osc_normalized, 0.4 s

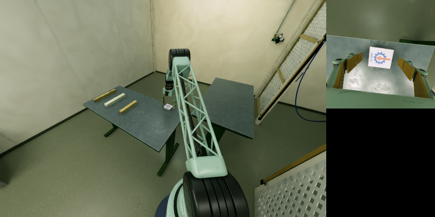R 865 -510 42, -1 1 -100, -94 -33 1, 139. Base. Camera 50 160 877, 62 -45 -64, -58 -81 0

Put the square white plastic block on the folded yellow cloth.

[-0.001, 0.002, -0.056, 0.000, 0.000, 0.000, -0.58, 0.000, 0.000, 0.000]
